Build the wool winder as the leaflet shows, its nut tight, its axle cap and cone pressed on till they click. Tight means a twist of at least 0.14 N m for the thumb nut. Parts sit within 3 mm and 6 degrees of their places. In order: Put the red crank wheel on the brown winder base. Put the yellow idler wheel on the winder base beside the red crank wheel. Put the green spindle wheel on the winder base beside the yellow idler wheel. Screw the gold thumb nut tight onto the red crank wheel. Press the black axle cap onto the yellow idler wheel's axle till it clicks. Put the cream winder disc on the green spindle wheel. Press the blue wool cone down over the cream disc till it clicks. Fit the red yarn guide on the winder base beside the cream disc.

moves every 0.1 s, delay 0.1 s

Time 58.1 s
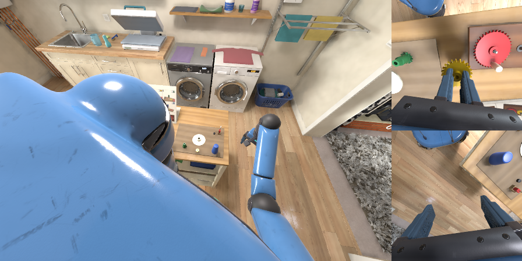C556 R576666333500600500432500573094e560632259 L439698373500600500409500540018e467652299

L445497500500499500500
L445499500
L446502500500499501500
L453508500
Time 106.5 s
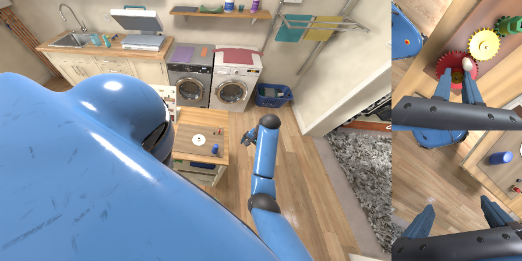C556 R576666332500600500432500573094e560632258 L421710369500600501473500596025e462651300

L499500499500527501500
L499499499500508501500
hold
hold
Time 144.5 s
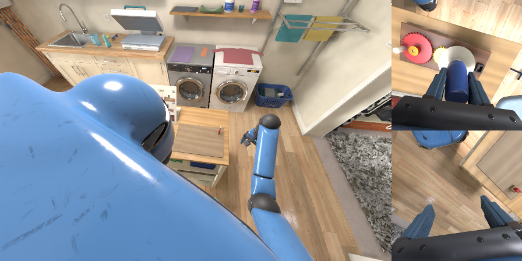C556 R576666333500600500432500573094e560632259 L392691375499600500400499506041e444642315

hold
L500500500
L501501499500500503500
L502503499500500506500
L503503499500500507500
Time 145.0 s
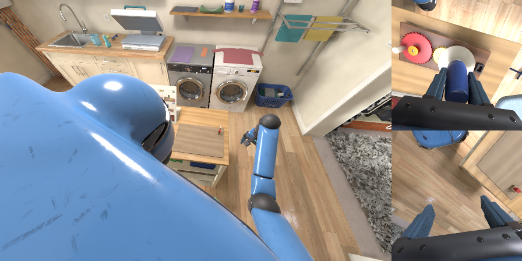C556 R577666333500600500432500573094e560632258 L393691375498600500400498506041e445642314

L504502500500500507500
L503503499500500505500
L501504499500500503500
L500505500
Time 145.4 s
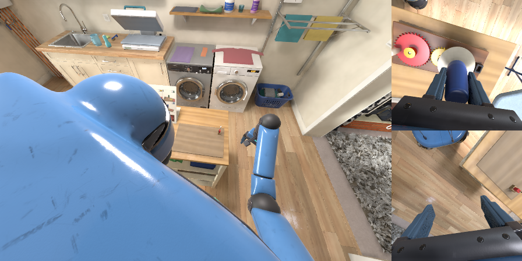C556 R576666333500600500432500573094e560632259 L394693374487599500401487506041e449645312

L499505500
L498502500
L498502500500500498500
L496503500500500497500
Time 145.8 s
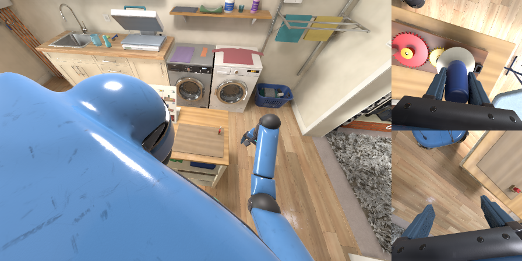C556 R576666333500600501432500573094e560632259 L393693375487599500401487506041e449645312

L496503500499500495500
L497504500499500493500
L498505499499500493500
L499504500500500494500
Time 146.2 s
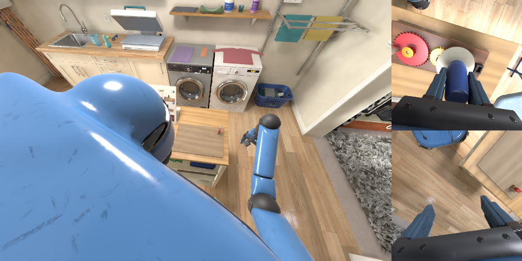C556 R576666333500600500432500573094e560632259 L392695375495600499400495506041e445643314

L500503500
L501504499500500499500
L501504499
L500503500
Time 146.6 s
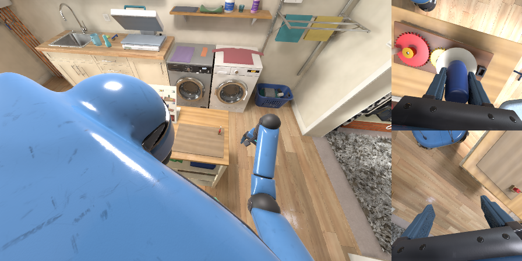C556 R577666332500600500432500573094e560632258 L392696374499600499400499506041e445642314

hold
hold
hold
L500503499
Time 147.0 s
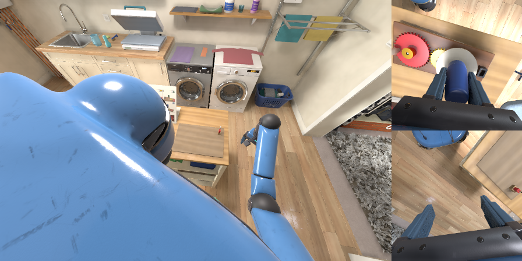C556 R576666333500600500432500573094e560632259 L392697375499600499400499506041e444642315

L500505500
hold
hold
hold
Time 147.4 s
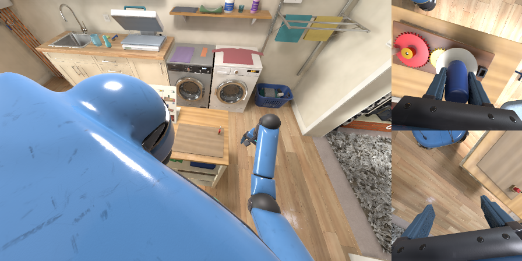C556 R576666333500600501432499573094e560632259 L392697375499600500400499506041e444642315

L500503499499500500515
L500502499
hold
hold
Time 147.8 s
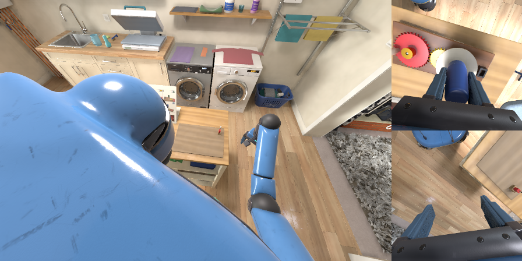C556 R576666333500600500432500573094e560632259 L392697375499600499400499506044e444642314

hold
hold
hold
L500492500
L500483500501500499500
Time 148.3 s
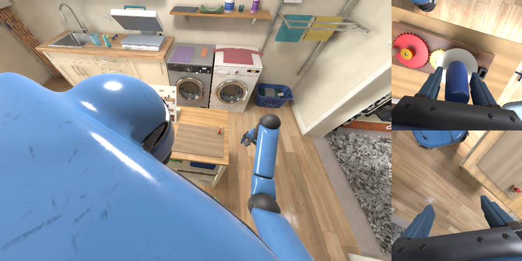C556 R577666333500600500432500573094e560632259 L392698374499600499400499506056e445642314

L501470500
L503460500501500500470
L513461501
L525469503502501501500
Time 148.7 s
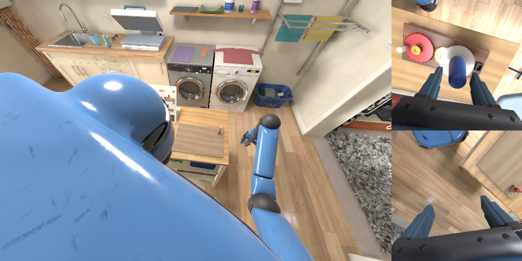C556 R577666333500600500432500573094e560632259 L394683375499600500400499506056e445642315

L537483505503501502500
L547496506504501502500
L552503506
L552505506502501500500
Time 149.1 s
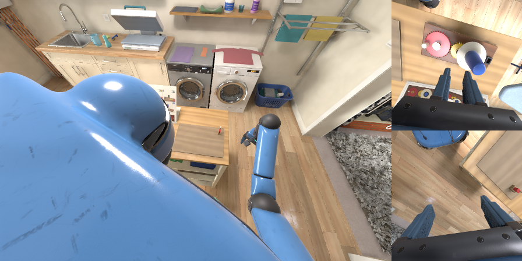C556 R576666333500600500432500573094e560632259 L411677377496600505400496507026e455647310

L552506506501501499500
L551507505500501498500
L551507505500501498500
L552506506500501498500
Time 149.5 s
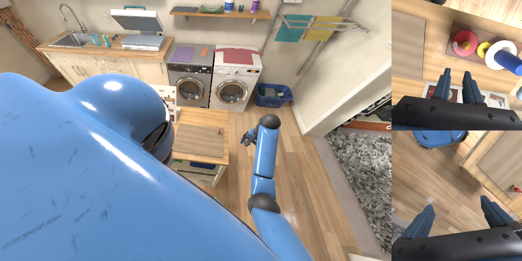C556 R576666333500600500432500573094e560632259 L431680379497600506400496508026e462649307

L552506506499501498500
L552507506
L552507505498501499500
L551506505497502499500
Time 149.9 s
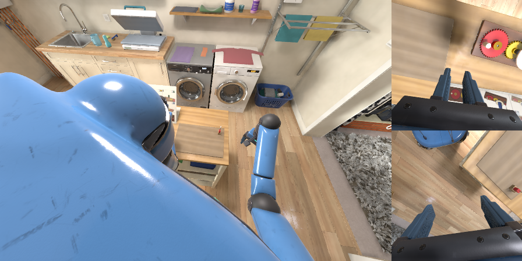C556 R576666333500600500432500573094e560632259 L454683382498600505400498509026e469651305

L550506505497501499500
L550506505497501499500
L551506505
L552505506499501499500
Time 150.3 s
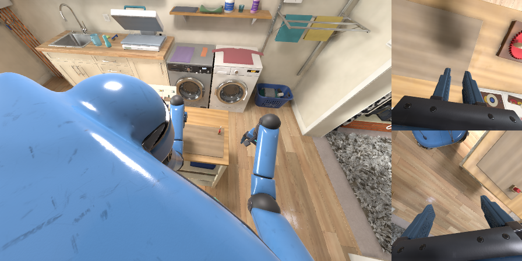C556 R576666333500600500432500573094e560632259 L480686385499600500401499511026e477650308

L552505506500501499500
L551505507
L551505507500501499500
L551505507
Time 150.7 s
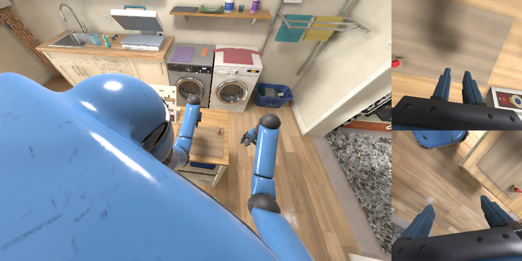C556 R576666333500600500432500573094e560632259 L503688388499600500401499512026e484647314

L550505506500501499500
L551505506
L551506506501501499500
L550506505
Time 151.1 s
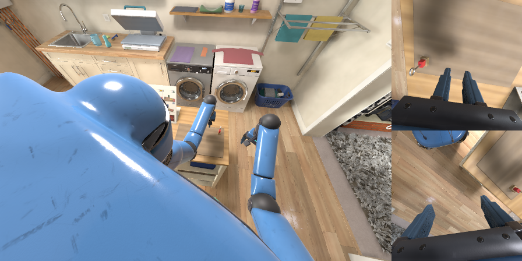C556 R576666333500600500432500573094e560632258 L526691391500600500401500514026e494642320

L544505504500501500500
L536503504
L525502503
L515501501
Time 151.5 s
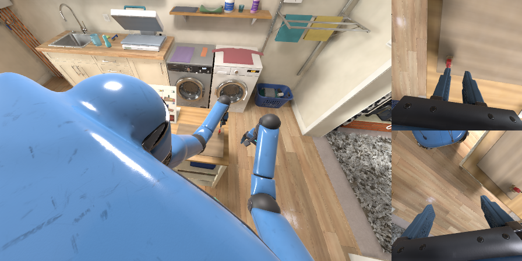C556 R576666333500600500432500573094e560632258 L544693393499600500401499515026e503637325

L507500500500501499500
hold
hold
hold
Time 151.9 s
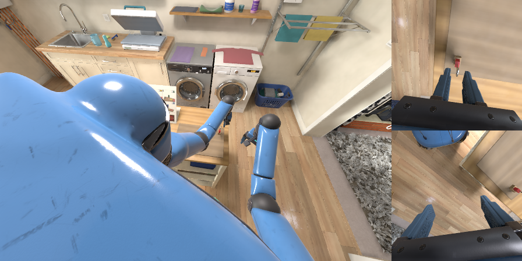C556 R576666333500600500432500573094e560632258 L547694393500600500401500516026e504636326

L500506500
L500513501501501500500
L499520500
L499524499
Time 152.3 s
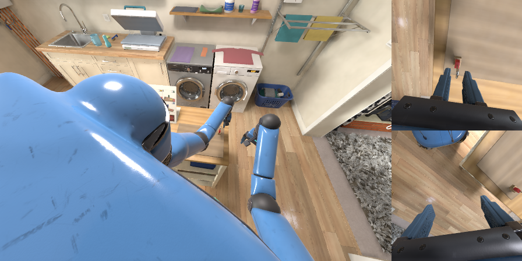C556 R576666333500600500432500573094e560632259 L547698393500600501401500517026e504636326

L499520500
L500512500
L500505500
hold
